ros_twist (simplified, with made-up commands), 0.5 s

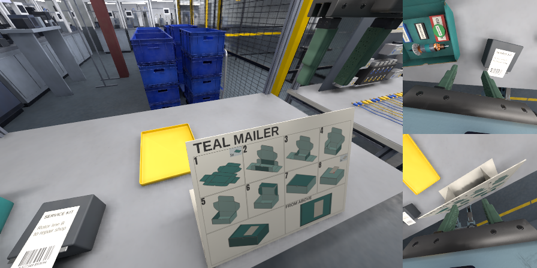R 452 -204 358, 0 0 -100, 1 -100 0, 55. L 276 453 202, 0 0 -100, 17 -98 0, 56. Base. Head 0 41. Camera 225 -1 433, 75 0 -66, 0 -100 0

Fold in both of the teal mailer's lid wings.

right_twist: {linear: {x: 0.000, y: 0.000, z: 0.000}, angular: {x: 0.00, y: 0.00, z: 0.00}}
right_gripper: {position: 0.055}
left_twist: {linear: {x: 0.000, y: 0.000, z: 0.000}, angular: {x: 0.00, y: 0.00, z: 0.00}}
left_gripper: {position: 0.056}
cmd_vel: {linear: {x: -0.112, y: 0.132}, angular: {z: 0.050}}
head: {pan: 0.00, tilt: 0.00}
